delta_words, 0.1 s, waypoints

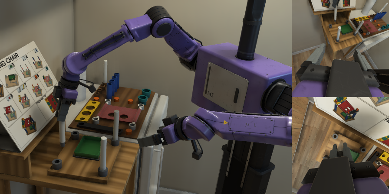R -269 663 1144, -24 96 -12, -46 0 89, 20. L 68 595 940, -61 57 55, 67 0 75, 94. Base. Camera 1735, 3 44 90, 100 -7 0

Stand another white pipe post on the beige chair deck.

R left 10 down 16 near 46 ccw 2 close 20 L right 1 away 1 tipaway 0 B500500500
